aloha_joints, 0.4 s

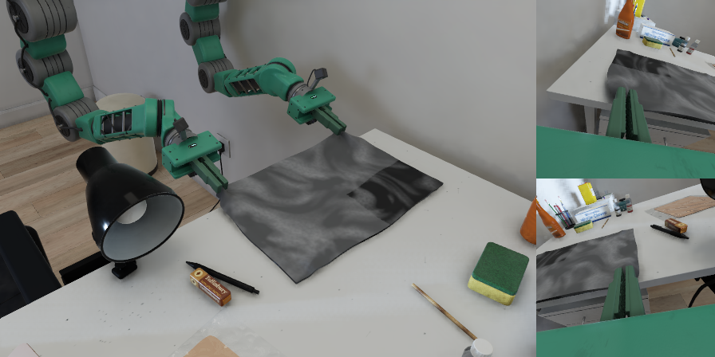R joints -11 -25 49 91 151 47 3, 613 -163 774, 97 0 -25, 0 -100 0, 4. L joints -8 -25 49 91 156 47 -1, 615 180 774, 97 -1 -25, -1 -100 0, 4. Torso joints 90. Base. Camera 1179 -544 1290, -61 53 -58, 65 76 0
[-0.141, -0.445, 0.860, 1.587, 2.725, 0.813, -0.019, 0.04, -0.191, -0.439, 0.855, 1.585, 2.639, 0.819, 0.059, 0.04, 0.090, 0.000, 0.000, 0.000]

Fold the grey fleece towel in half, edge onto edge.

[-0.111, -0.069, 1.007, 1.245, 2.668, 1.325, -0.276, 0.06, -0.163, -0.067, 1.012, 1.241, 2.601, 1.346, -0.233, 0.00, 0.090, 0.000, 0.000, 0.000]
